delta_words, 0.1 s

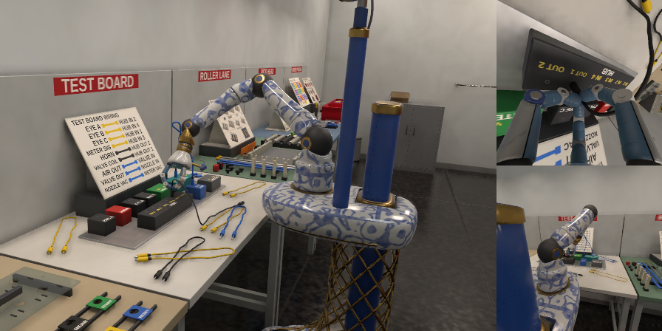R -262 508 1574, -20 86 -47, -33 -51 -80, 1, tips 0 -6 129, 10 4 135, -9 4 135. Base. Camera 597, 1 25 97, 100 -5 0

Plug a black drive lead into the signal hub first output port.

R down 6 away 2 tipaway 0 open 6t500507494i476487479m524487479 B500500500
